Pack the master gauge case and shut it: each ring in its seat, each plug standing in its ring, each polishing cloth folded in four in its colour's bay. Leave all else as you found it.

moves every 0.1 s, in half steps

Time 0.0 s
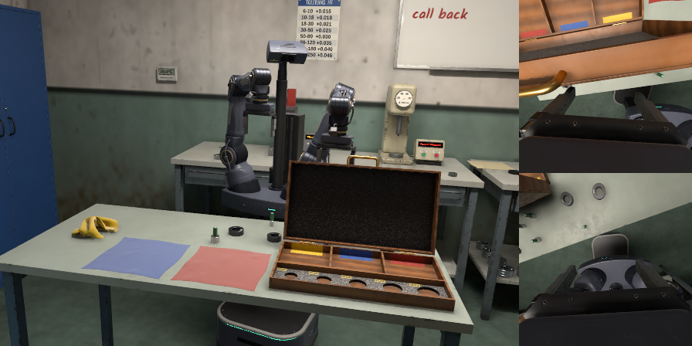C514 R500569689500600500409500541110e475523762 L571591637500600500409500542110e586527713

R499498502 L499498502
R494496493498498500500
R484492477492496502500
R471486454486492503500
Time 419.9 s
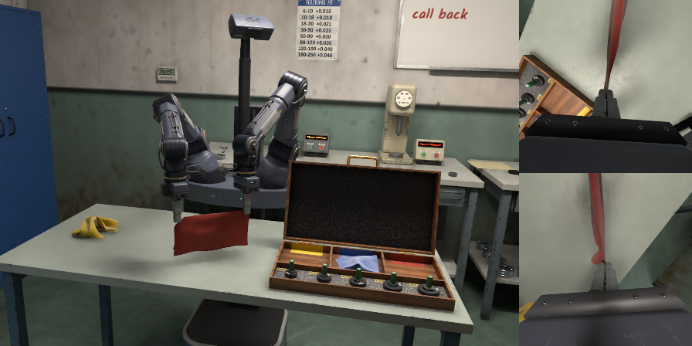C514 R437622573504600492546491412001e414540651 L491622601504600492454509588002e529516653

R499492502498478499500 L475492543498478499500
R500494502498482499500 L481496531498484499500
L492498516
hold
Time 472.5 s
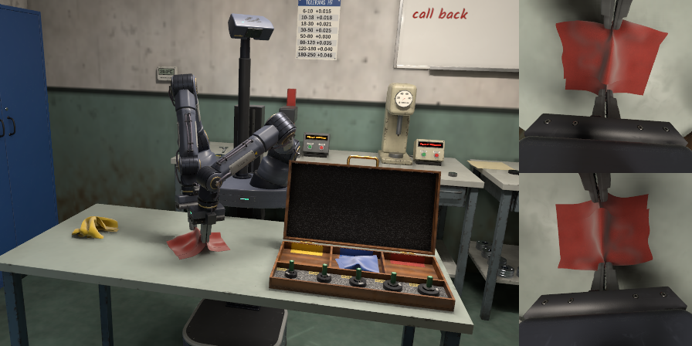C514 R442647619508599487412500452002e428521666 L457647593492599514588501548002e518552626

L500496502
hold
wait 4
R499500502 L499500502
hold
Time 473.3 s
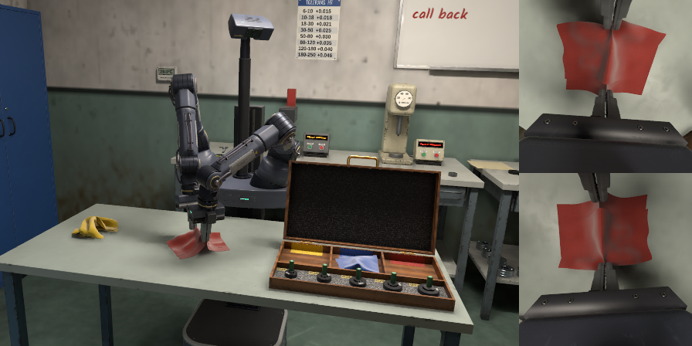C514 R442646619508599487412500452002e428521666 L457646593492599514588501548002e518552626

hold
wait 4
R500490502 L500492502
R500482502 L500482502
R500470502 L501470504
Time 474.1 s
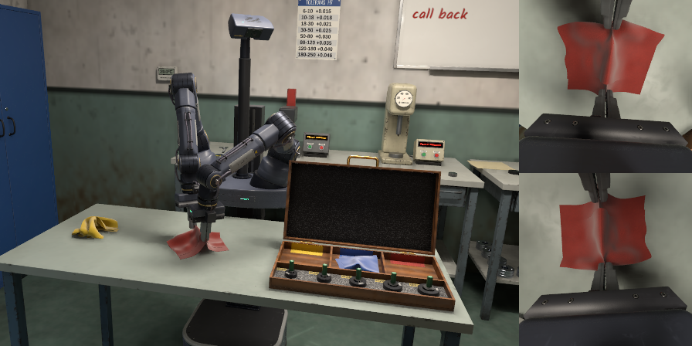C514 R442645619508599487412500452002e427520667 L457645593492599514588501548002e518551626

R499466502 L499464504
R500460500e502480524 L499460502
R500462502 L500460502
R502460501 L500460500
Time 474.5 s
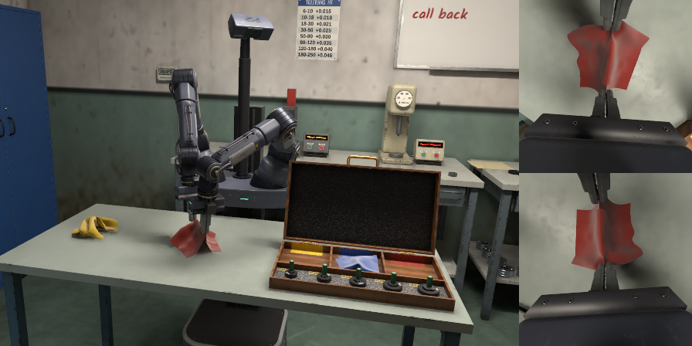C514 R442638619508599487412500452002e427516672 L457639594492599514588501548002e519547628

R501462504 L500462500
R500460502 L500462502
R499462502 L502460501
R499462504 L502460501
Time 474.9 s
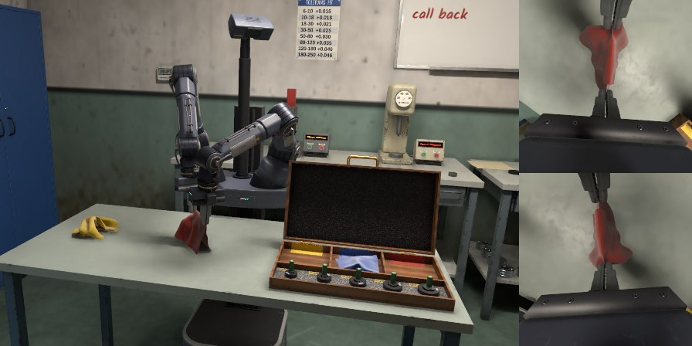C514 R442630619508599487412500452002e426512677 L457630594492599514588501548002e520543629

R501462504 L500460502
R501462504 L500460502
R501464504 L501462504
R500470502 L500468502
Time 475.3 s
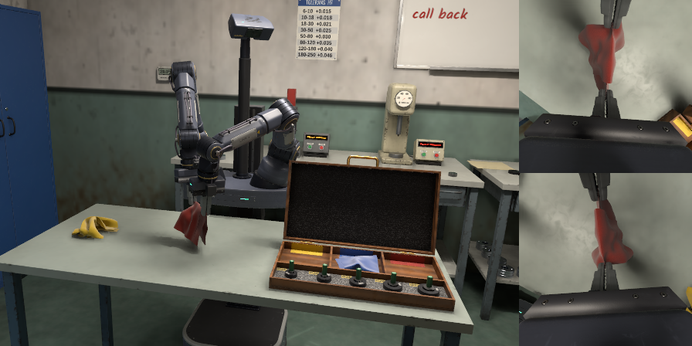C514 R442622620508599487412500452002e424509682 L457622594492599514588501548002e521540631

R500476500 L500478502
L500488502
hold
hold
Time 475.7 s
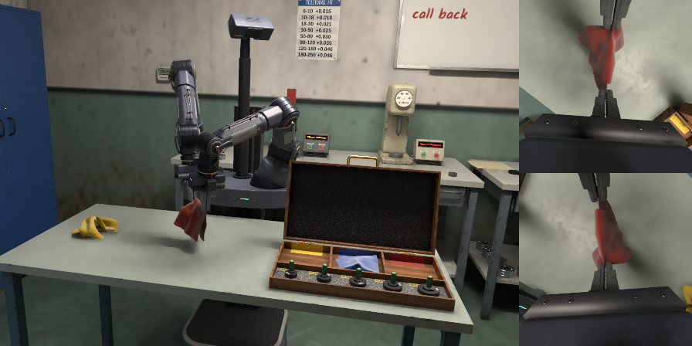C514 R442619619508599487412500452002e424508684 L457619594492599514588501548002e521539632

hold
hold
hold
hold
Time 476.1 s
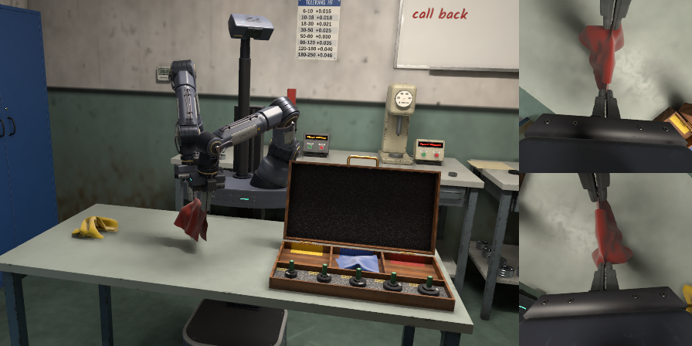C514 R442619619508599487412500452002e424508684 L457619594492599514588501548002e521539632

hold
hold
hold
hold
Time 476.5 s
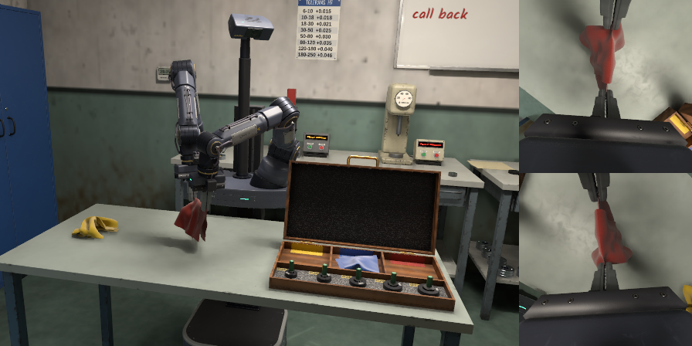C514 R442619619508599487412500452002e424508684 L457619594492599514588501548002e521539632

hold
hold
hold
hold
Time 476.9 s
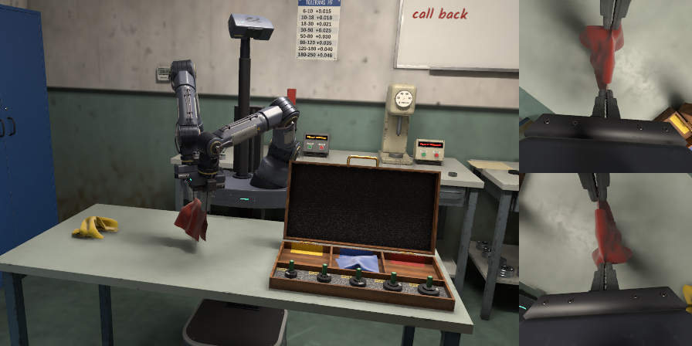C514 R442619619508599487412500452002e424508684 L457619594492599514588501548002e521539632

hold
hold
hold
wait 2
R506488499500494500500 L512490499500492500500
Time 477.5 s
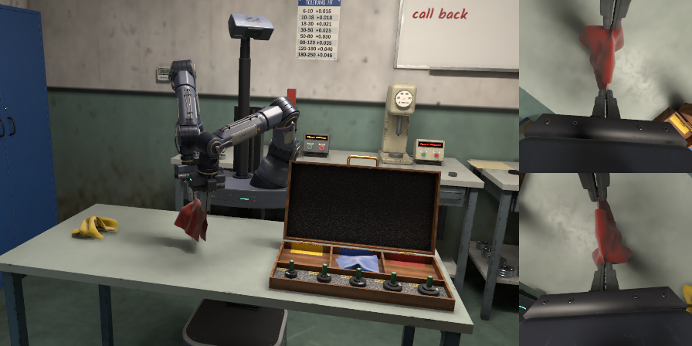C514 R442619619508599487412500452002e424508684 L457619594492599514588501548002e521539632

R513478493500486498500 L524480498500486498500
R519466485500478498500 L538468497501478498500
R524460482501472498500 L545462500501474498500
R526458479501470498500 L549458499501470498500
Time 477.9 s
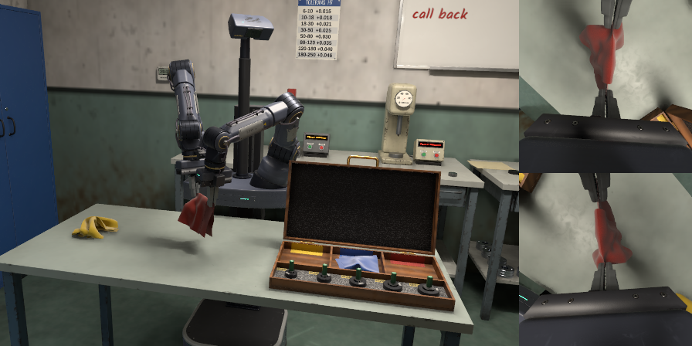C514 R445614617510599488418501442002e422508684 L462614593491599514582499558002e526534635

R526456479501470498500 L549456501501470498500
R526456479501470498500 L548456501503470497500
R526454479503470497500 L548456501503470497500
R528454479503468497500 L550456503503468497500
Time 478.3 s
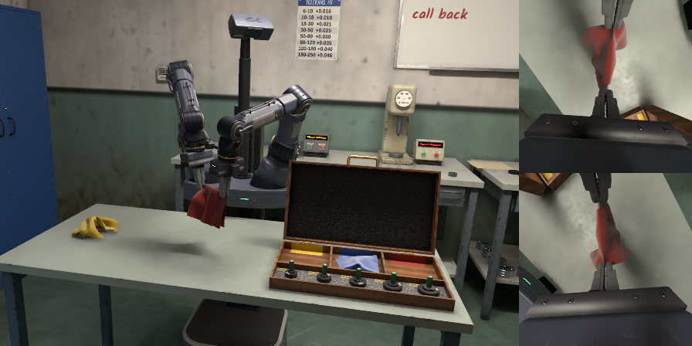C514 R451604612514599493435504424002e421509682 L474605593490599513565497576002e533528640

R530456479502468500500 L550456503503468497500
R530456479502470500500 L548454501503470497500
R531456476501470498500 L546454502502470500500
R529458473501470498500 L546454502502470500500
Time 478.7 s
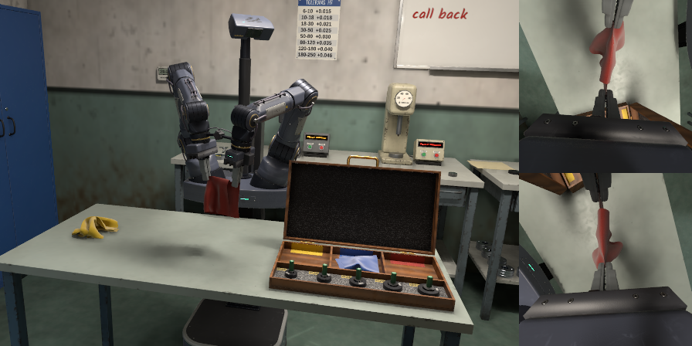C514 R457595607516599498453506412002e422512678 L484596593488599512547495588002e538523646

R530458472502468500500 L546454504504468499500
R533458474504470499500 L544456504503470497500
R531460476504472499500 L540458505503472497500
R526466479501476498500 L534462504502476500500
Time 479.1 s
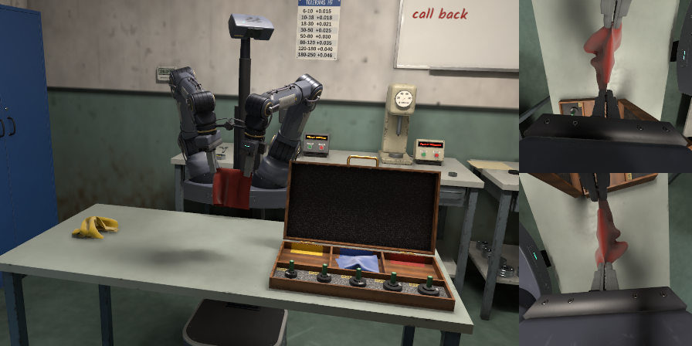C514 R464587600517599504474508404002e426516671 L493586593487598512526492596002e543519652

R520476487500482498500 L524474505502482500500
R511486493500490500500 L513484503
R504494499
L500498502500500500500
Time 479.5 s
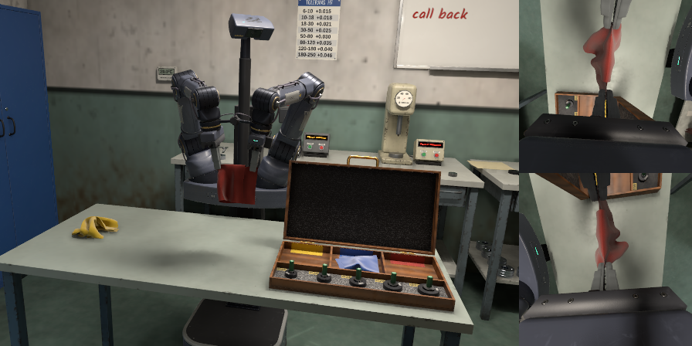C514 R467583598517598506482509402002e428518668 L496583593486598511519491598002e544517654

hold
L499498504
hold
R497498503
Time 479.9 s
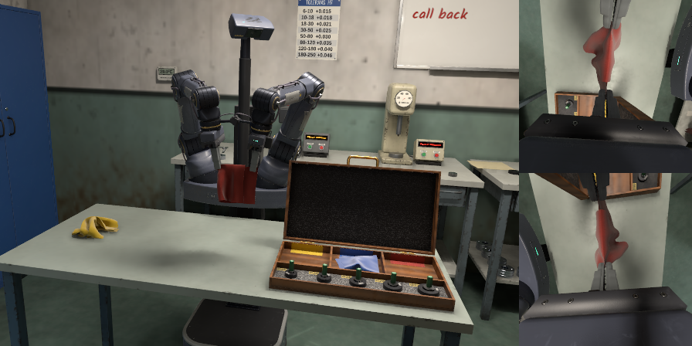C514 R467583598517598506482509402002e428518668 L496583594486598512519491598002e544517654

L497496503
hold
L497498505
hold
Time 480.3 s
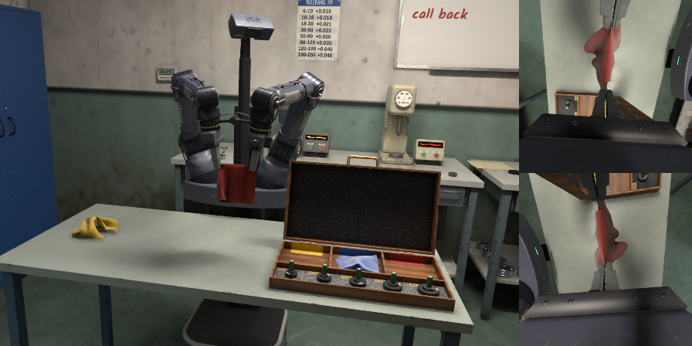C514 R466583598517598506482509402002e428518668 L496583594486598512519491598002e544517654

hold
hold
hold
hold
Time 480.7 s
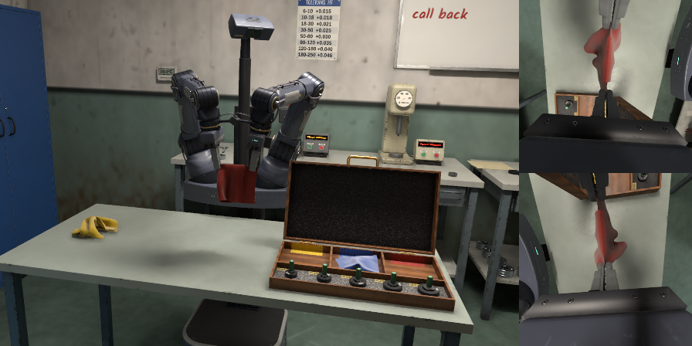C514 R466583598517598506482509402002e428518668 L496583594486598512519491598002e544517654

hold
hold
hold
hold
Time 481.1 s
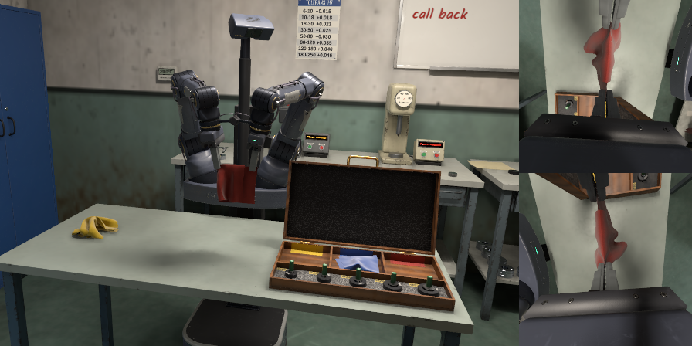C514 R466583598517598506482509402002e428518668 L496583594486598512519491598002e544517654

hold
hold
hold
B500503501
B501510502
